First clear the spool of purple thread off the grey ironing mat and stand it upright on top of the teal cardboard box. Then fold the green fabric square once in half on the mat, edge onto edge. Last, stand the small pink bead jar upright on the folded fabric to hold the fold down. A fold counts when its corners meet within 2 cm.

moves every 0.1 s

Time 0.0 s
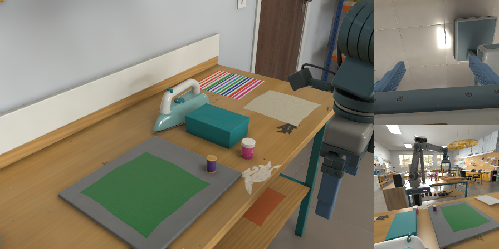C530 R556586352499600500561501580110e632512394

hold
R499502505
R496504513500498500500
R493508524
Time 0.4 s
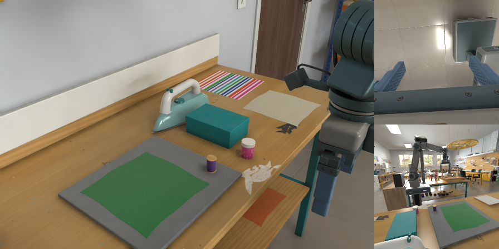C530 R555587355499600500559501581110e632512394

R490510532500497500500
R488513539
R486515545500498500494
R485517549500498500500
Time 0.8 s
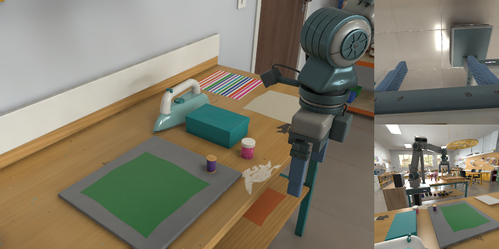C530 R549593372499600500557501582104e631512398

R484517550500497500496
R484517550500497500500
R484517549500497500495
R485517550500498500500
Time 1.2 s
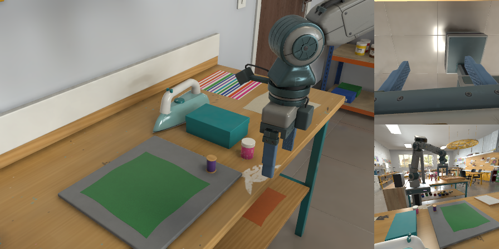C530 R543600392500600499553501585095e626513401

R485517550500498500495
R485517550500498500500
R484517550501498500496
R484517549501497500500
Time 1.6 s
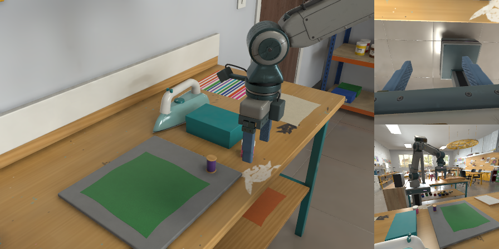C530 R536607412500600500551500586086e619516406

R484517549500497500495
R484517550
R484517550500498501495
R485517550501497501500
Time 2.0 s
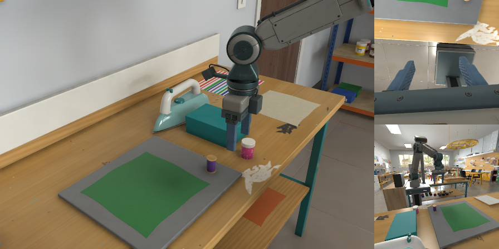C530 R529614433500600500547501588076e609521413

R485517550501497500495
R484518550500498500500
R484520549500498500500
R485523546500498501500
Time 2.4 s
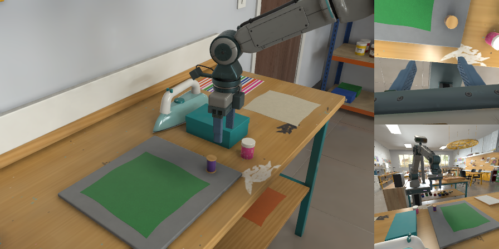C530 R523622453500600500544500590071e600529422

R486527543500497501500
R489530536
R492531527500498500500
R495526515501498500500
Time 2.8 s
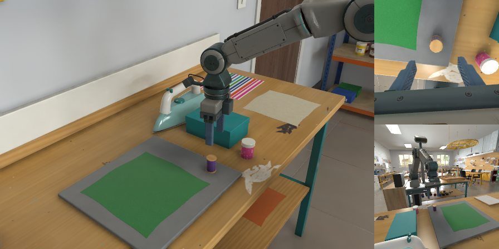C530 R518634466500600499541501591071e592539432

R497521507
R499514503
hold
hold
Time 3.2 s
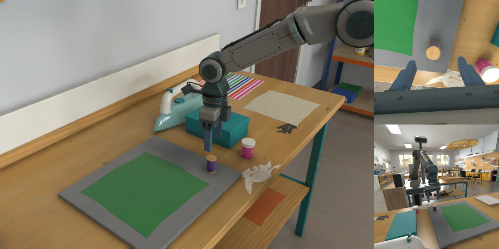C530 R518639468500600500541500591071e589542433

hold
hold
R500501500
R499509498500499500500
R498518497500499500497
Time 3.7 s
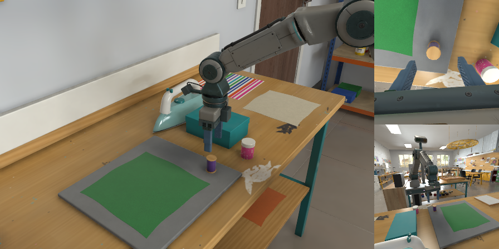C530 R518640467500600500540500591071e589542433

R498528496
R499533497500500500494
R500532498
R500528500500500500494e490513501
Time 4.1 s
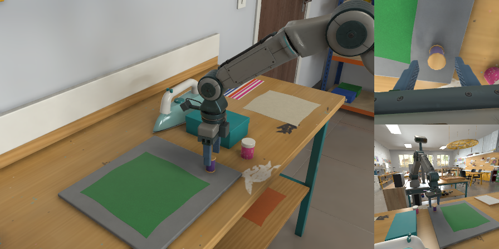C530 R517652466500600500540500592062e585548434

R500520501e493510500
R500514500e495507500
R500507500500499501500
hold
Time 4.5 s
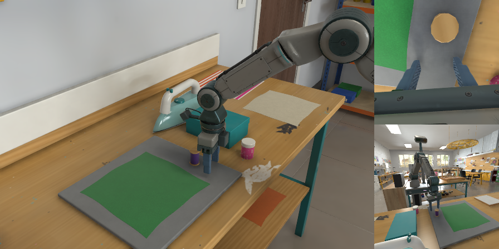C530 R517658466500600500540500592056e583551434

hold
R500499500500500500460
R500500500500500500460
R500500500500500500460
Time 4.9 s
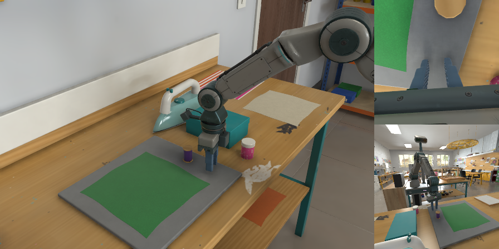C530 R517659466500600500539500592015e583551435

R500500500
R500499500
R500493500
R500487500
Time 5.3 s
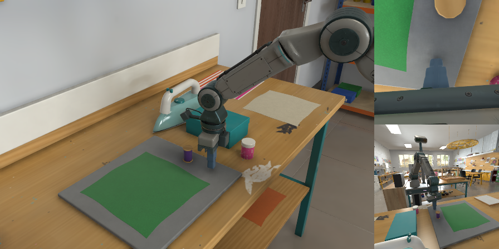C530 R517658466500600500539500592000e583550434

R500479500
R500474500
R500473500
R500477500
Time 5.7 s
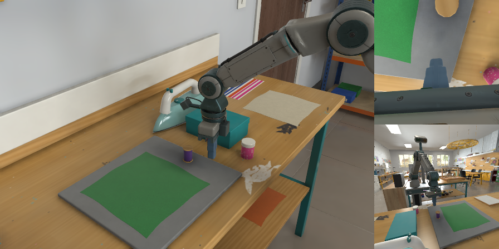C530 R517648466500600500539500592000e586546433

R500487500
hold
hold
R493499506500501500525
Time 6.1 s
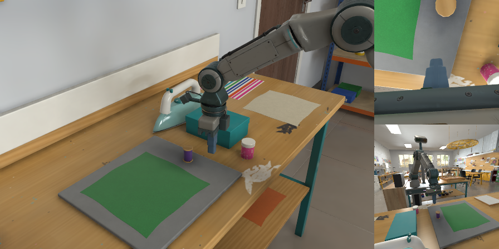C530 R517645466500600500539500592000e587544433

R485497512500501500540
R477497519500501500532
R473497522500501500530
R472497522500501500500
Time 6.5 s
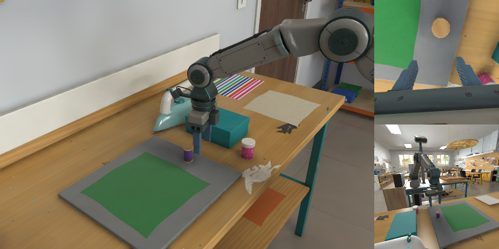C530 R509643473500600500541500591070e582553437

R474497520500501500500
R479498516500501500500
R485498512
R492499506500501500500
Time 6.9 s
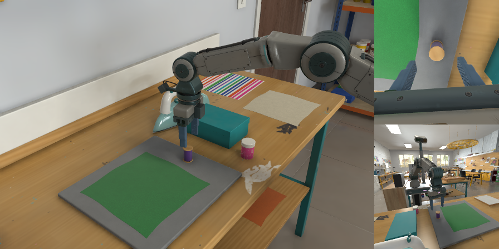C530 R500642479500600500542500591070e577566441

hold
hold
hold
R501511500
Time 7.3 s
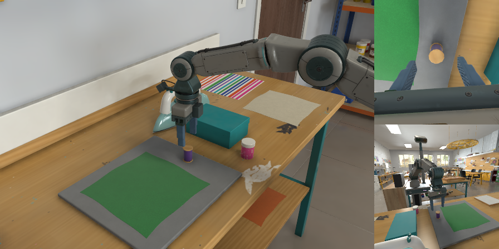C530 R499642480500600500542500591070e576567442

R502524499500500500494
R501533499
R500532499500500501492
R500526500
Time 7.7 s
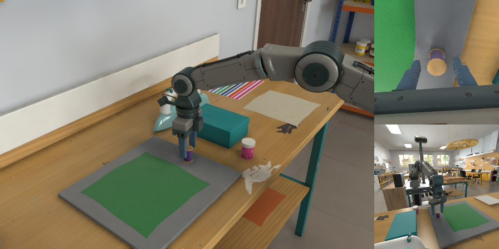C530 R499655479500600500542500591056e575571442

R501518500
R500509500
hold
hold
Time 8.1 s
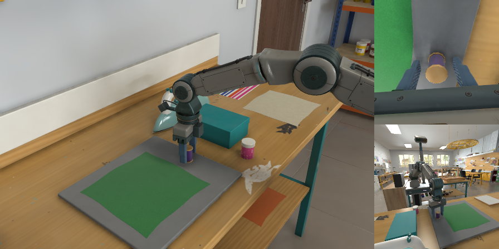C530 R499659479500600500542500591056e574573442

R501500500500500500460
R501500500500500500460
R500500500500500500460
R500499500500500500490
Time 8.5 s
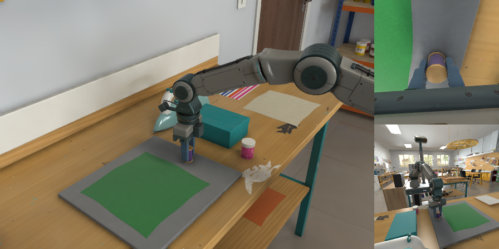C530 R499659479500600500542500591030e574572442

R500499500500500500490
R500493500500500500490
R500487500
R500478500
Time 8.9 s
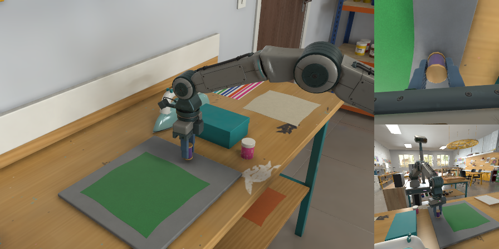C530 R499655479500600500542500591030e575571442

R500474500
R500473501
R501478500
R500486500
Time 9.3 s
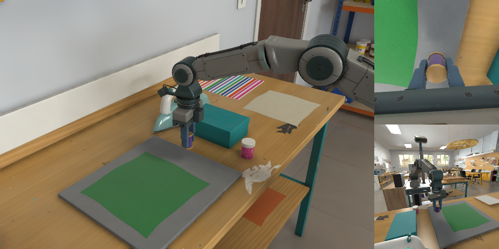C530 R500645480500600500542500591030e576567442

hold
hold
hold
R505493508500503500500
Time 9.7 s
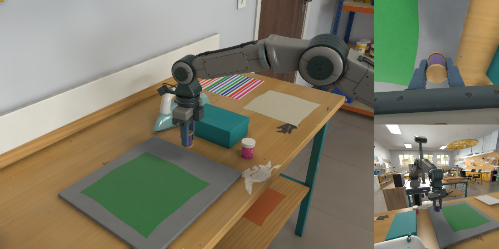C530 R499645479500600500543500590030e576567442

R510487516500506500500
R516481525500507500500
R520480530500507500500
R524482536500507500500
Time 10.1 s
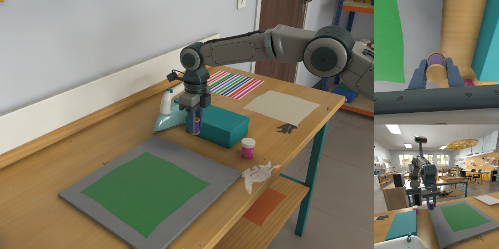C530 R506637490500600500551500586030e580563445

R527488541500508500500
R529494544500508500500
R529499545500507499500
R529501545500507499500
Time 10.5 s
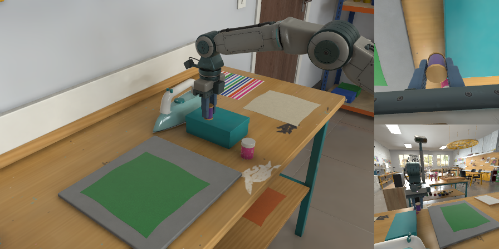C530 R518635508500600500560500580030e585562454

R528503544500507500500
R526506539500508500500
R523511533500507500500
R515517523
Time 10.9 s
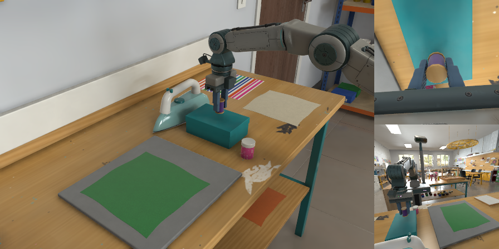C530 R528638524500600500568500573030e590566463

R509520514501502500500
R504517505
R501511502
hold
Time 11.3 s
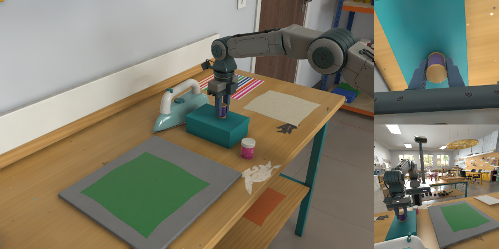C530 R529644526500600500569500573030e590569465

R500502500
R500502500
hold
R500502500500500500526
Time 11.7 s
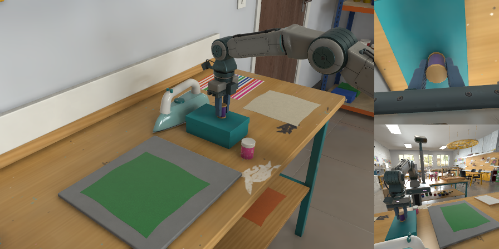C530 R529644526500600500569500573030e590569465

R500501500
R500499500
hold
R500497500
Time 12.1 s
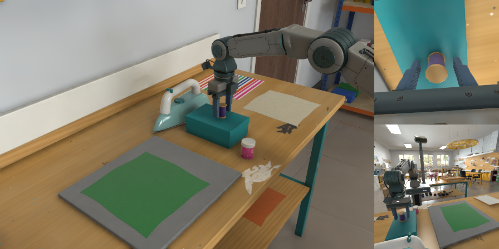C530 R529644526500600500569500573056e590569465

R500489500
R499478499
R497467493500499500500
R493464485499498500500
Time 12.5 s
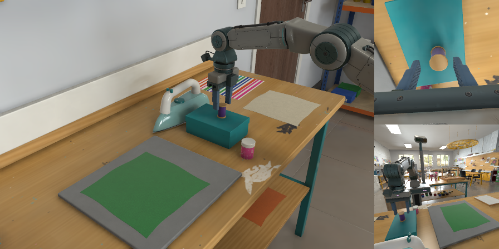C530 R528635524500600500568500573056e591566464

R487468471499494500500
R481476458500489500500
R477486449500486500500
R475495446500485500505
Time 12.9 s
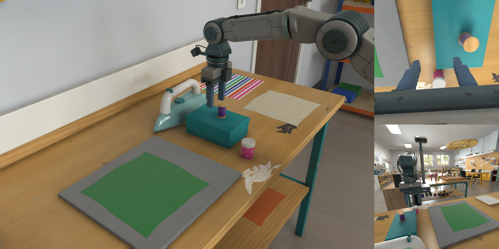C530 R521626507500600500556500583057e590556455

R475502446500485500500
R476506446500486500505
R476510447500486500500
R476513448500486500504e487499474
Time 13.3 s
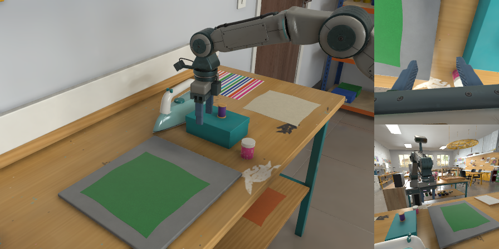C530 R511629485500600500538500593070e586552444

R476515448500485500500
R476516448500486500505
R477517448499486500500
R477517449500486500504
